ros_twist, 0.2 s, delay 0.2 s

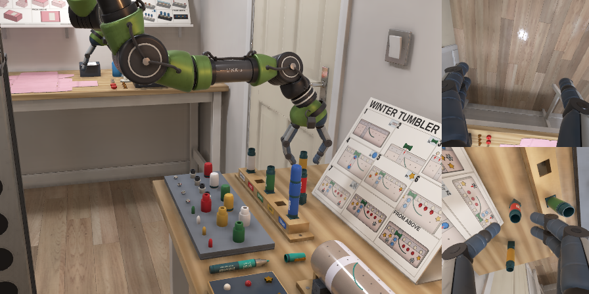R 620 -234 111, -1 0 -100, -94 35 1, 43, tips 0 -31 145, 12 30 147, -12 30 147. L 253 741 198, 0 0 -100, -100 0 0, 126, tips 0 75 145, 12 -74 147, -12 -74 147. Base. Camera 22 -1178 519, 34 88 -33, 93 -36 2

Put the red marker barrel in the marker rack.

right_twist: {linear: {x: 0.000, y: 0.000, z: -0.014}, angular: {x: 0.00, y: 0.00, z: 0.00}}
right_gripper: {position: 0.043}
right_thumb: {thumb_x: 0.000, thumb_y: 0.000, thumb_z: 0.000}
right_index: {index_x: 0.000, index_y: 0.000, index_z: 0.000}
right_middle: {middle_x: 0.000, middle_y: 0.000, middle_z: 0.000}
left_twist: {linear: {x: 0.000, y: 0.000, z: 0.000}, angular: {x: 0.00, y: 0.00, z: 0.00}}
left_gripper: {position: 0.126}
left_thumb: {thumb_x: 0.000, thumb_y: 0.000, thumb_z: 0.000}
left_index: {index_x: 0.000, index_y: 0.000, index_z: 0.000}
left_middle: {middle_x: 0.000, middle_y: 0.000, middle_z: 0.000}
cmd_vel: {linear: {x: 0.000, y: 0.000}, angular: {z: 0.00}}
